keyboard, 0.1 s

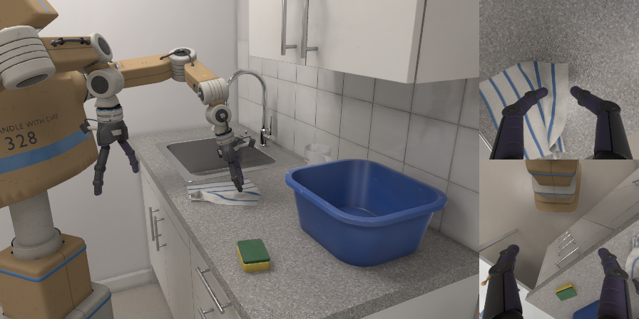R -307 370 910, 0 100 0, 35 0 94, 126, tips 0 -74 146, 0 74 147. L -5 501 1166, 27 96 -2, -9 0 -100, 36, tips 0 27 146, 0 -26 147. Camera 567, 0 34 94, 100 1 0

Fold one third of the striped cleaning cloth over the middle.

L> d8 f7 s1
